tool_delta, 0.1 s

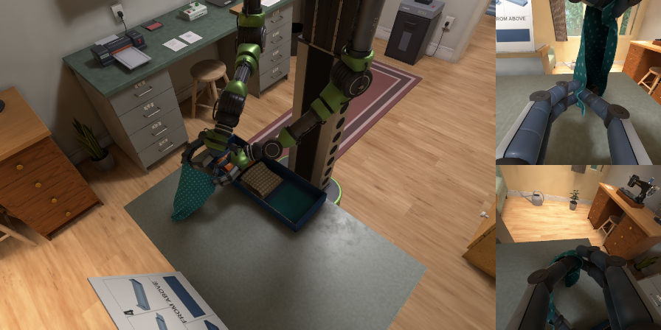R -244 724 629, -83 48 -27, -46 -33 82, 0, tips 0 -6 146, 12 5 147, -12 3 148. L -170 833 634, -73 19 -66, -65 11 75, 0, tips 0 6 146, 12 -6 148, -12 -6 147. Base. Camera 950, -5 77 64, 100 7 0

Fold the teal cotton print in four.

R500500500t500511495i500491496m500491496 L500500500500500500501t500489495i500510495m500509496 B500500500
